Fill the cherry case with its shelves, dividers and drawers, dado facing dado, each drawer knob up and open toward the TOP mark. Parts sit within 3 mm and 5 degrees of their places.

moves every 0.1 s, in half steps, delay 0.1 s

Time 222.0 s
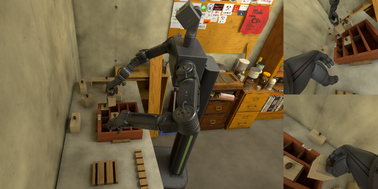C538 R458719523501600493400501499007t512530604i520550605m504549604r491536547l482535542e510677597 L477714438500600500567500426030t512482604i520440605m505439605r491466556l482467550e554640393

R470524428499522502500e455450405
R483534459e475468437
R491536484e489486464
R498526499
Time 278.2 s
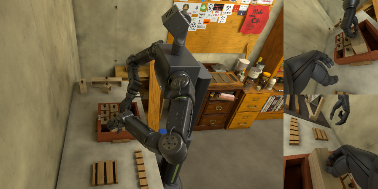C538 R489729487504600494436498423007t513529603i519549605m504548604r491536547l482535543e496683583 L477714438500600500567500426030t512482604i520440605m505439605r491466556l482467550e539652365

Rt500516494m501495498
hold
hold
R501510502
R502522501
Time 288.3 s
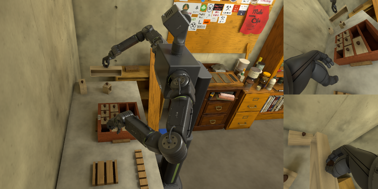C538 R436719622499600500414500551007t513530603i520548604m506551605r491536547l482535543e521636617 L477714439500600500567500426030t512482604i520440605m505439605r491466556l482467550e539652365

hold
hold
R507496494500494500500
R509496487500488500500
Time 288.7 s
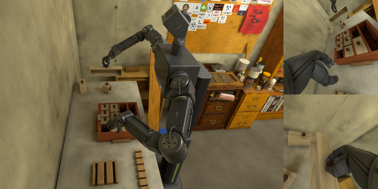C538 R436718622499600499413500550007t513530603i520548604m506551605r491536547l482535543e521635617 L477714439500600500567500426030t512482604i520440605m505439605r491466556l482467550e539652366

R513496479500480500500
R515496475500472500500
R521496466500462500500
R525496459500452500500
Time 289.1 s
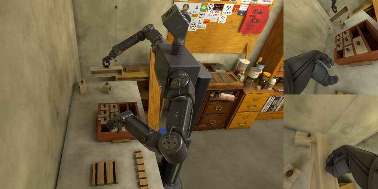C538 R438718619499600499408500540007t513530603i520548604m506551605r491536547l482535543e522634617 L477714439500600500567500426030t512482604i520440605m505439605r491466556l482467550e539652366

R531498451500444500500
R534496446500438500500
R537498441500434500500
R537496441500432500500
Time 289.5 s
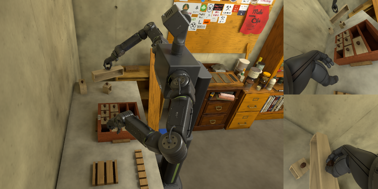C538 R442718611500600500400500508007t513530603i520548604m506551605r491536547l482535543e525630618 L477714439500600500567500426030t512482604i520440605m505439605r491466556l482467550e539652366

R536498439500432500500
R534496440500432500500
R534498440500432500500
R534498440499432502500t502519492
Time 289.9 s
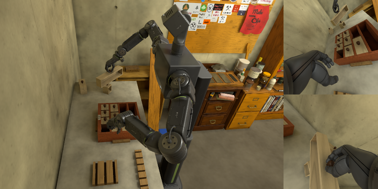C538 R448719601501600500405501470007t513530603i520548604m506551605r491536547l482535543e526627618 L477714439500600500567500426030t512482604i520440605m505439605r491466556l482467550e539652366

R536496439499432502500
R535496437498432501500
R535496437498430501500
R535496437498430499500
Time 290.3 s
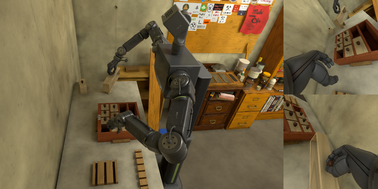C538 R454718592500600501423500436007t513530603i521548604m506551605r491536547l482535543e527628618 L477714439500600500567500426030t512482604i520440605m505439605r491466556l482467550e539652365

R534496440498430501500
R535496442500432500500
R537498441500432500500
R537498441499432498500
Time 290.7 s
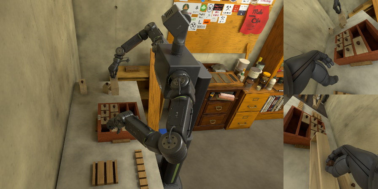C538 R459718582499600500454500411007t513530603i521548604m506551605r491536547l482535543e526631618 L477714439500600500567500426030t512482604i520440605m505439605r491466556l482467550e539652366

R537498441499432498500
R535498442498432501500
R535498442498430501500
R537498441500430500500
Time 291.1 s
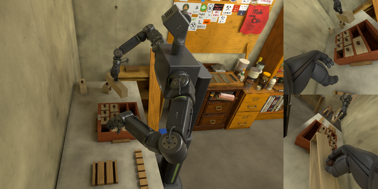C538 R465719572499600500492500400007t513530603i521548604m506551605r491536547l482535543e523634617 L477714439500600500567500426030t512482604i520440605m505439605r491466556l482467550e539652365

R535496442500432500500
R533496444500436500500t503518492m499488494
R525498459499454498500
hold
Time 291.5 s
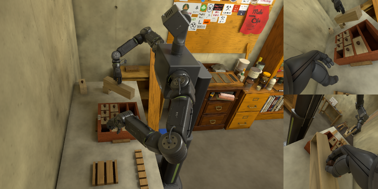C538 R470718563499600500531500405007t513530603i521548604m506551605r491536547l482535543e518639616 L477714439500600500567500426030t512482604i520440605m505439605r491466556l482467550e539652365

R506498492
hold
hold
R513498481500478500500
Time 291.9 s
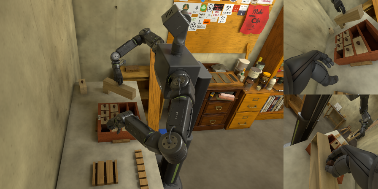C538 R471719561500600500537500407007t514530603i521548604m506550605r491536547l482535543e516641615 L477714439500600500567500426030t512482604i520440605m505439605r491466556l482467550e539652366

R524498461500456500500
R532498447499440502500
R533498442499434502500e456534478
R535498442500432500500
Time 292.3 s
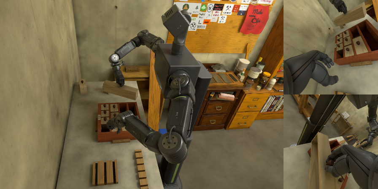C538 R474719555499600499558500418007t514530603i521548604m506550605r491536547l482535543e513644614 L477714439500600500567500426030t512482604i520440605m505439605r491466556l482467550e539652366

R535496442500432500500
R537496441500432500500e443532465
R535498443500434500500e438522460
R537498441500432500500e428508455
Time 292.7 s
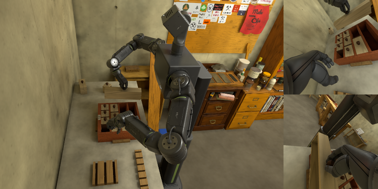C538 R480719546500600499585500447007t514530603i521548604m506550605r491536547l482535543e505650609 L477714439500600500567500426030t512482604i520440605m505439605r491466556l482467550e539652365

R537498441500432500500e417492446
R535498442500432500500e411478439
R533498444500434500500e410474429
R533496444499434498500e414478423
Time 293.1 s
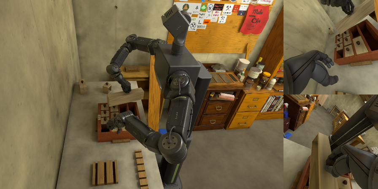C538 R485719536500600499599500484006t514530603i521548604m506550605r491536547l482535543e492650601 L477714438500600500567500426030t512482604i520440605m505439605r491466556l482467550e539652365

R536496445499434498500e418480414
R536496445500432500500e419476405
R535498443500432500500e423474396
R535496443498432501500e429472382
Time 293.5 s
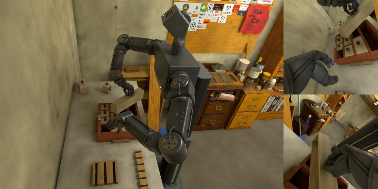C538 R491719526500600499597500523006t514530603i521548604m506550605r491536547l482535543e478646587 L477714438500600500567500426030t512482604i520440605m505439605r491466556l482467550e539652365

R535496442498434499500e435464375
R535498443499434498500e443462360
R533498444500434500500e454456353
R533498448500436500500e467454355
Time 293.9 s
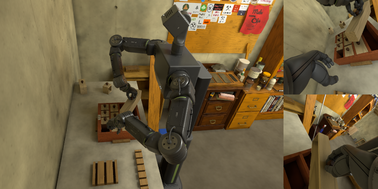C538 R497719515501600499578500563006t515530603i521548604m506550605r491536547l482535543e464639561 L477714438500600500567500426030t512482604i520440605m505439605r491466556l482467550e539652365

R530500453500442500500t500518493e479454362
R524512463500454500500e493468379
R519526473500464500500e500492410
R512534486499478498500e502512445
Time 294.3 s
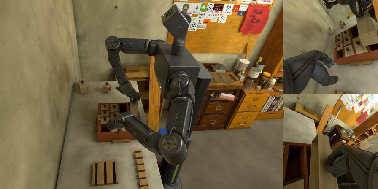C538 R500720508501600500558499582006t514530603i521548604m506550605r491536547l482535543e462634543 L477714438500600500567500426030t512482604i520440605m505439605r491466556l482467550e539652365

R508534493
R504522501498496501500
hold
hold
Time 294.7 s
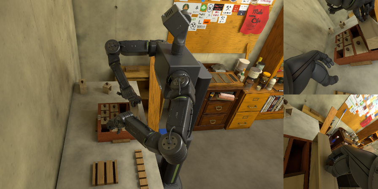C538 R501725507502600499552499586006t514530603i521548604m506550605r491536547l482535543e462637535 L477714438500600500567500426030t512482604i520440605m505439605r491466556l482467550e539651366

hold
hold
hold
R499500504
R500500506
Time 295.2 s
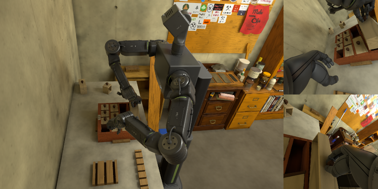C538 R501725507502600499552500586006t514530603i521548604m506550605r491536547l482535543e462637535 L477714438500600500567500426030t512482604i520440605m505439605r491466556l482467550e539651366

hold
hold
hold
R503502503500496500500
R506506505500492500500
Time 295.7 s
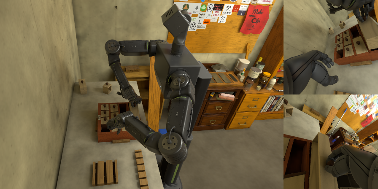C538 R501726507502600499552500586006t514530603i521548604m506550605r491536547l482535543e462637536 L477714438500600500567500426030t512482604i520440605m505439605r491466556l482467550e539651366

R506508505501490502500
R506508505
hold
R503500503500498500500
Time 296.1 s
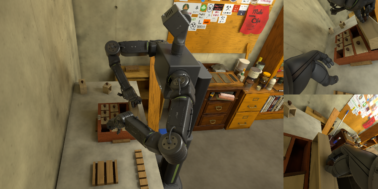C538 R502727508501600500548500588006t514530603i521548604m506550605r491536547l482535543e462638534 L477714438500600500567500426030t512482604i520440605m505439605r491466556l482467550e539651365

Rt499518492i498493498
hold
hold
R500500500
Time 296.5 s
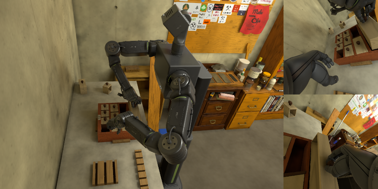C538 R502727508501600500547500588006t514530603i520548604m506550605r491536547l482535543e462638534 L477714438500600500567500426030t512482604i520440605m505439605r491466556l482467550e539651366

R499502498
hold
R502500499t499517493i498494498m498489494
R502500501
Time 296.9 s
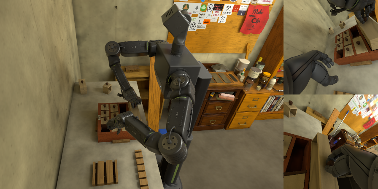C538 R502728507501600500547500588006t514530603i520548604m506550605r491536547l482535543e462638534 L477714438500600500567500426030t512482604i520440605m505439605r491466556l482467550e539651366

R502502501
R502504501
R502506501
R501508502t501518493m500488494
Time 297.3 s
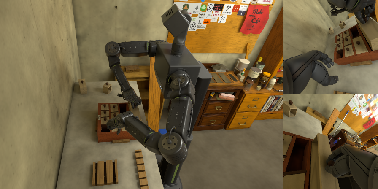C538 R502728507501600500547500588006t513530603i520548604m504550605r491536547l482535543e462639533 L477714438500600500567500426030t512482604i520440605m505439605r491466556l482467550e539651366

hold
R503508503
hold
hold
R503502503
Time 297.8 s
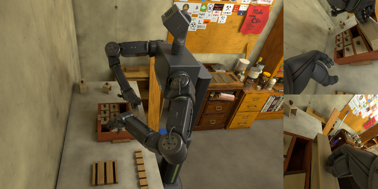C538 R502729507501600500547500588006t513530603i520547604m504550604r491536547l482535543e462639533 L477714438500600500567500426030t512482604i520440605m505439605r491466556l482467550e539651366

R503498503
R503492503
R503486503
R503486503
hold
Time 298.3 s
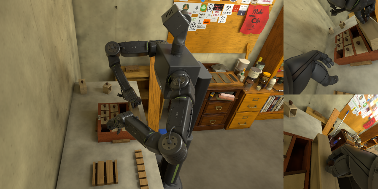C538 R502727507501600500547500588006t513530603i520548604m504550605r491536547l482535543e462639534 L477714438500600500567500426030t512482604i520440605m505439605r491466556l482467550e539652366

Rt500517493m500490494
hold
hold
R501500504503502503500
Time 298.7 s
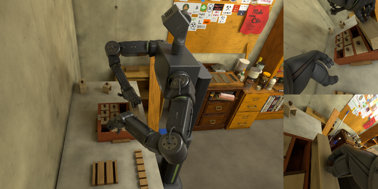C538 R502727507501600500547500588006t512530603i520548604m504550604r491536547l482535543e462638534 L477714438500600500567500426030t512482604i520440605m505439605r491466556l482467550e539651366

R502500506504502505500
R502500506504502505500
R502500506502500506500
hold
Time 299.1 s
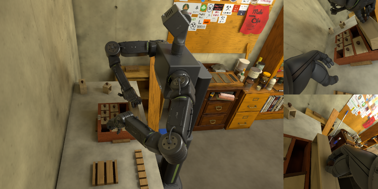C538 R502727508498600502548499588006t512530603i520548604m504550604r491536547l482535543e462638533 L477714438500600500567500426030t512482604i520440605m505439605r491466556l482467550e539651366

hold
hold
R502500501500502500500
R502500501500504500500
R502502501
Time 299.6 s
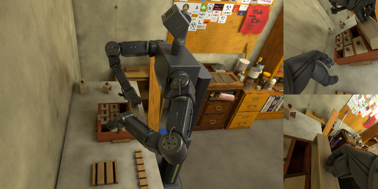C538 R502727508497600502548500588006t512530603i520548604m504550604r491536547l482535543e462638532 L477714438500600500567500426030t512482604i520440605m505439605r491466556l482467550e539651366

hold
R501502504
R501502504
R503504503
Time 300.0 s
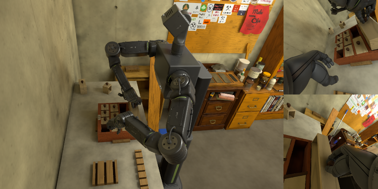C538 R502728508497600502549500587006t512530603i520548604m504550604r491536547l482535543e462638533 L477714438500600500567500426030t512482604i520440605m505439605r491466556l482467550e539651366

R503504503
R503504503
hold
R501502504
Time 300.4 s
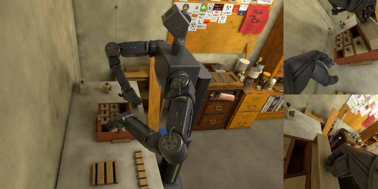C538 R502729508497600502549500587006t512530603i520548604m504550604r491536547l482535543e463639533 L477714438500600500567500426030t512482604i520440605m505439605r491466556l482467550e539651366

R499502504
R501502502
hold
R502504501t500518492i499493497m501489494e502500491
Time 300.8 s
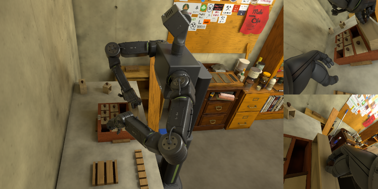C538 R501729508497600502549500587006t512530603i520548604m504550604r491536547l482535543e463639533 L477714438500600500567500426030t512482604i520440605m505439605r491466556l482467550e539651366

R503506503
R501506504
hold
Rt500519492m499490495
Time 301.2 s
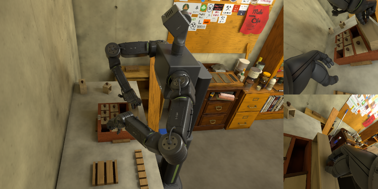C538 R502730507497600502549500587006t513529603i520547604m506550604r491536547l482535543e463640532 L477714438500600500567500426030t512482604i520440605m505439605r491466556l482467550e539652366

hold
hold
R502496506
R502492506
R502486506
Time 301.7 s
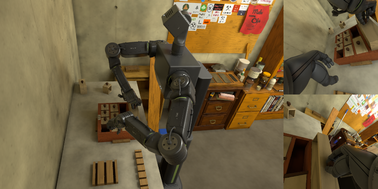C538 R502730507497600502549500587006t512529603i520547604m505550604r491536547l482535543e463640532 L477714438500600500567500426030t512482604i520440605m505439605r491466556l482467550e539652366

R501482504
hold
hold
R502496501
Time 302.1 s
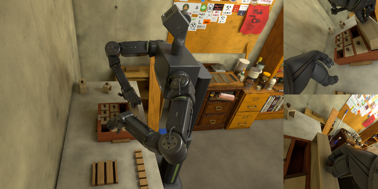C538 R501728508497600502549500587006t512530603i520547604m505550604r491536547l482535543e462638532 L477714438500600500567500426030t512482604i520440605m505439605r491466556l482467550e539652366

hold
hold
hold
R503498503498502501500
R503498503496502499500
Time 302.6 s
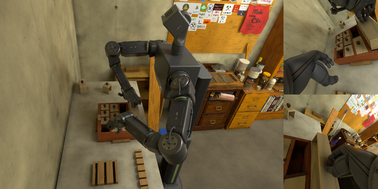C538 R501727508497600502549500587006t512530603i520547604m505550604r491536547l482535543e462638532 L477714438500600500567500426030t512482604i520440605m505439605r491466556l482467550e539652365

hold
R503498503498502499500
hold
hold
